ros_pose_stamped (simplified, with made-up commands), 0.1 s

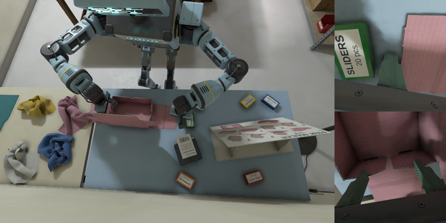R 547 -135 84, 1 -1 -100, 99 11 1, 79. L 507 270 12, 0 -2 -100, -8 -100 2, 0. Base. Camera 810 309 980, -32 -12 -94, -19 98 -6
right_pose: {position: {x: 0.5465, y: -0.1353, z: 0.0837}, orientation: {x: 0.666, y: 0.746, z: 0.002, w: 0.008}}
right_gripper: {position: 0.0790}
left_pose: {position: {x: 0.5074, y: 0.2698, z: 0.0121}, orientation: {x: 0.999, y: -0.038, z: 0.000, w: 0.011}}
left_gripper: {position: 0.0000}
base: {forward: 0.0000, left: 0.0000, turn_left: 0.000}

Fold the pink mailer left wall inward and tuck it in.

right_pose: {position: {x: 0.5461, y: -0.1352, z: 0.0716}, orientation: {x: 0.666, y: 0.746, z: -0.004, w: 0.003}}
right_gripper: {position: 0.0796}
left_pose: {position: {x: 0.5097, y: 0.2587, z: 0.0061}, orientation: {x: 0.999, y: -0.038, z: -0.001, w: 0.014}}
left_gripper: {position: 0.0004}
base: {forward: -0.0001, left: 0.0001, turn_left: 0.000}
